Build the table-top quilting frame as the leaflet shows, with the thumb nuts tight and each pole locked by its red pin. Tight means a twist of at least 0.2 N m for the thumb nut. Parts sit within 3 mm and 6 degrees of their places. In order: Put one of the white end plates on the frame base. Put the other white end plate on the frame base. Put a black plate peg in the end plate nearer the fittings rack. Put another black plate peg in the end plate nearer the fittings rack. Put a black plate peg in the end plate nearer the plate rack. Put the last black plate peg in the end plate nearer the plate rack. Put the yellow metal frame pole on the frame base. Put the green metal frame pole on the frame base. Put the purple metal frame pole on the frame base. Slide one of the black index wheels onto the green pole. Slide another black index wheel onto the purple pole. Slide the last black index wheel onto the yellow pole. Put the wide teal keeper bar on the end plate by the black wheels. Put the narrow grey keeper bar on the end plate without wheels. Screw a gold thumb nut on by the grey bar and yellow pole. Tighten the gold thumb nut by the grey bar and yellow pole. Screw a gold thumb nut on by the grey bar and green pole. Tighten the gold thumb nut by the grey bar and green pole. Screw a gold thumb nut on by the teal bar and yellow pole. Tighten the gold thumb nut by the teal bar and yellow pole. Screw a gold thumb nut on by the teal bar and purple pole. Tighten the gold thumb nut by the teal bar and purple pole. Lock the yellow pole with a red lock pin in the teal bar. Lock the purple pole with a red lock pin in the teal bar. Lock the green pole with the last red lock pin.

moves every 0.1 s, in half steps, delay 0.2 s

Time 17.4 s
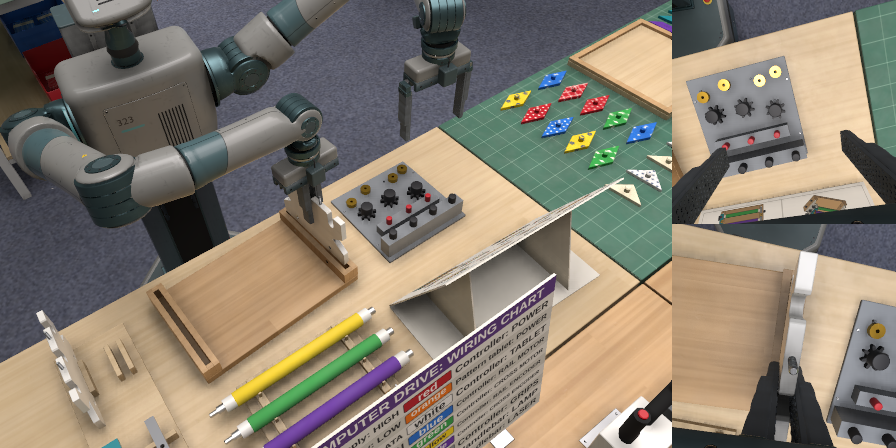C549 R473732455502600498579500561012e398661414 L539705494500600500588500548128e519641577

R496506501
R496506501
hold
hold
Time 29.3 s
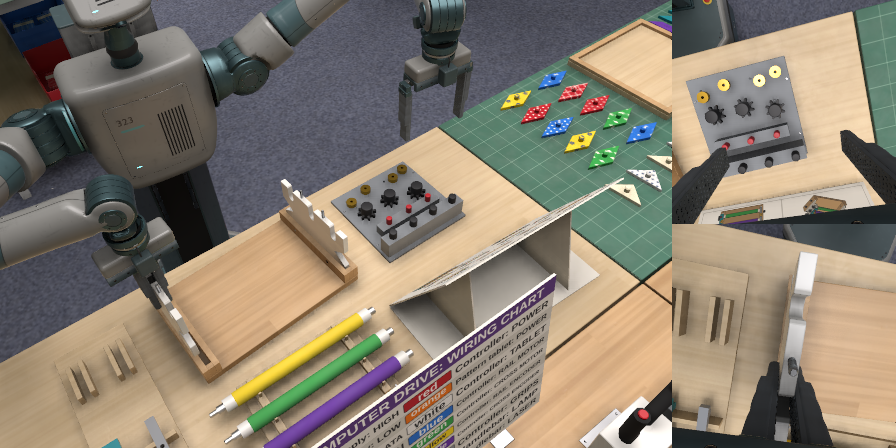C549 R403725401501600498579500561012e320668383 L539705494500600500588500548128e519641577

R503524503
R501522502
R499520502e501508498
R498512501
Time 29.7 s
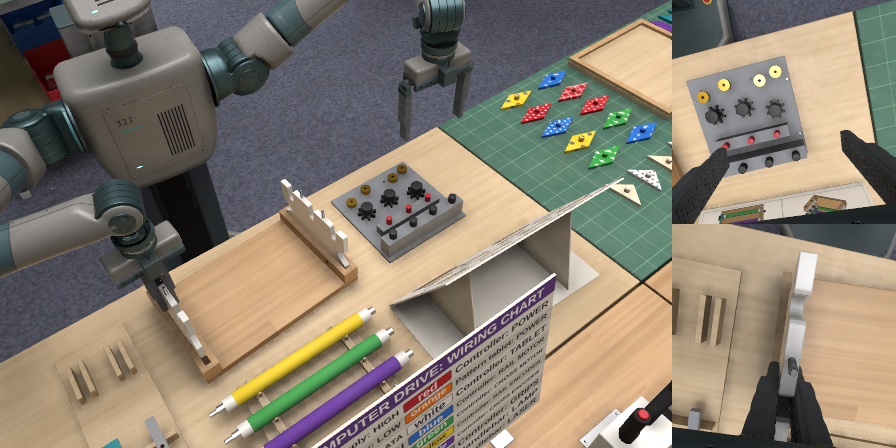C549 R405729402501600498579500561012e322670382 L539705494500600500588500548128e519641577

hold
hold
hold
R497500503
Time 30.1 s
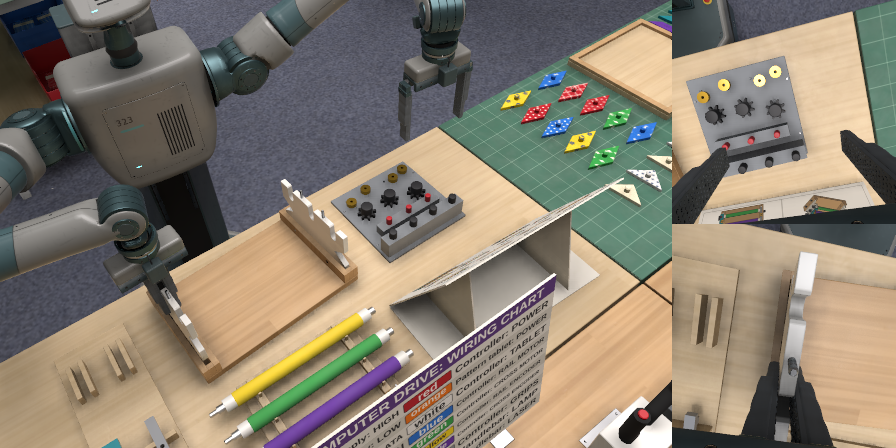C549 R405732402501600498579500561012e322671382 L539705494500600500588500548128e519641577

R497504503500498500500
R497506503
R498506501
R498506501
R499506502
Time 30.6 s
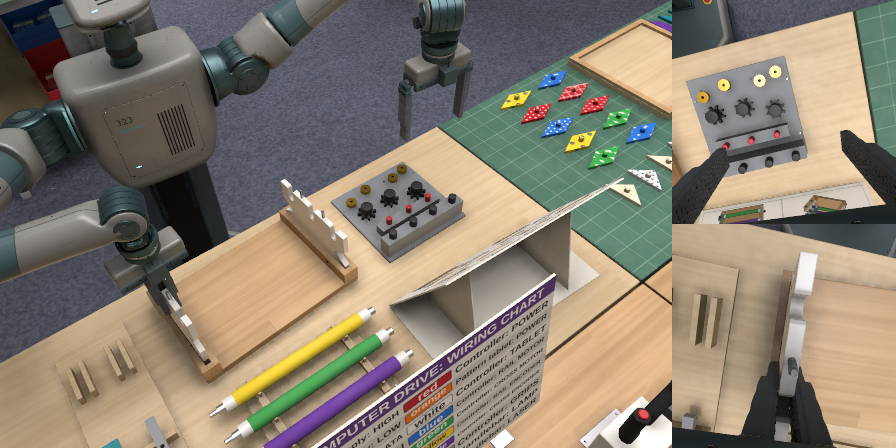C549 R405733402501600498579500562012e322671382 L539705494500600500588500548128e519641577

R499506502
R498506501
R498506501502500501500
R498506501
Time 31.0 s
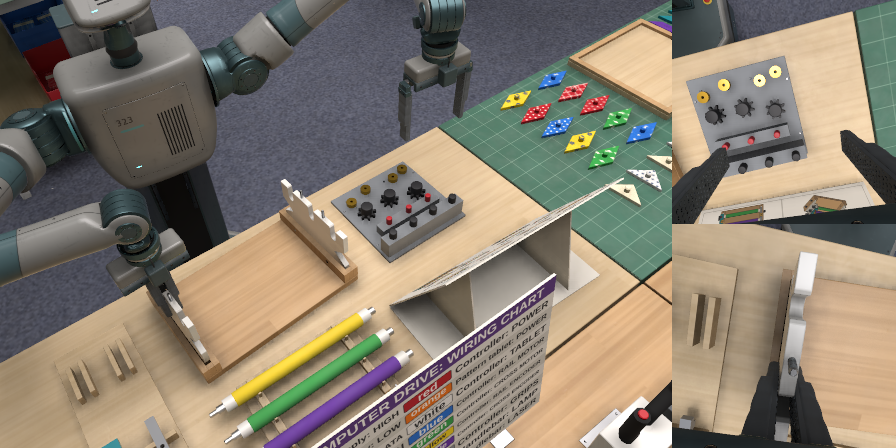C549 R405734402501600498578500562012e322672381 L539705494500600500588500548128e519641577

R498504501
hold
hold
hold
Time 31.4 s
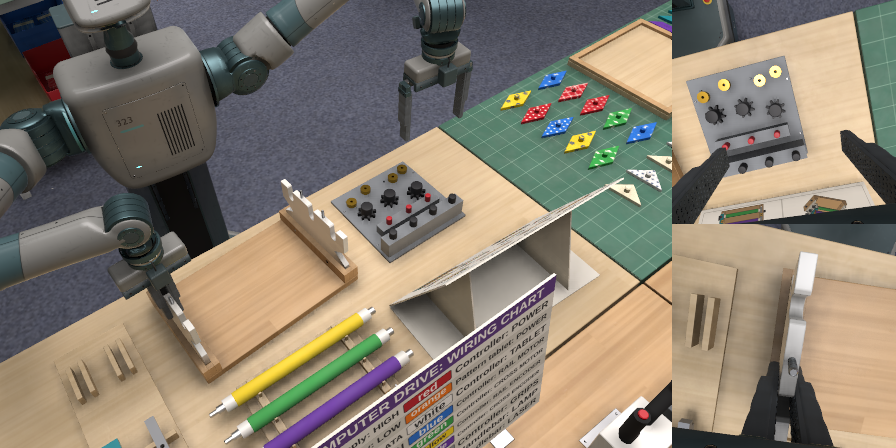C549 R405736401500600499579500562012e323673381 L539705494500600500588500548128e519641577

R499504502
R499512502
R499518502
R499518502
R499514502
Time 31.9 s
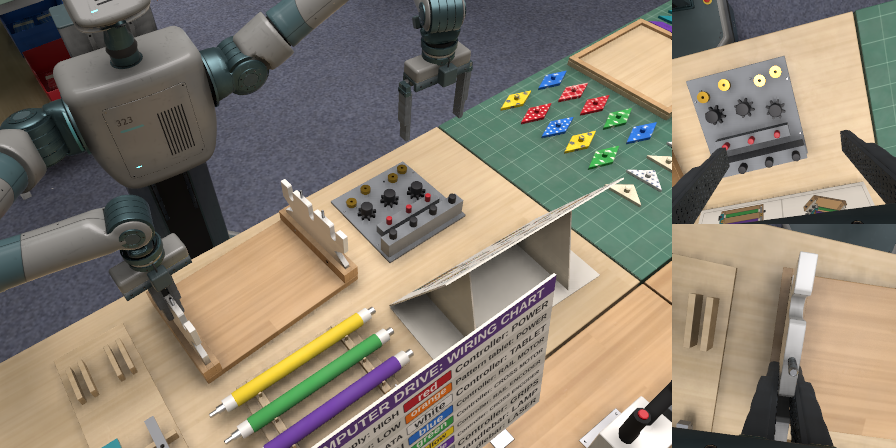C549 R405737402500600499579500562012e323674381 L539705494500600500588500548128e519641577

R499512502502500499500
R499510502
R499508502
hold
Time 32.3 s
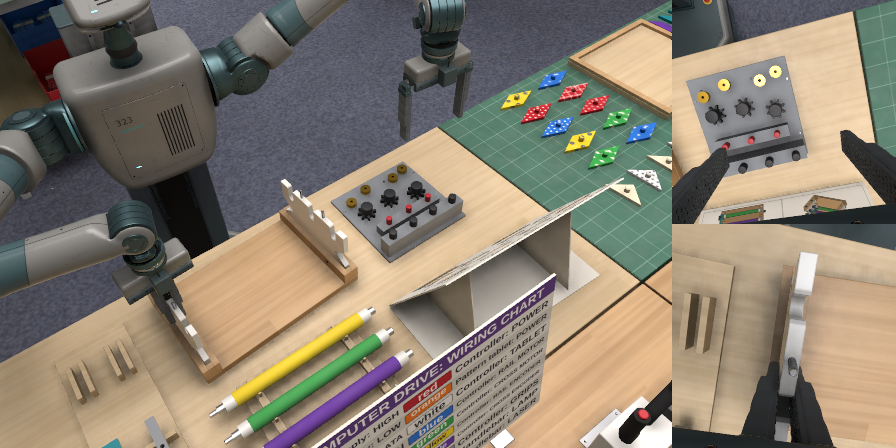C549 R405740401500600499579500562012e323676381 L539705494500600500588500548128e519641577

hold
hold
L499498502502504499500
L499500502502510499495
L499502502506520498500
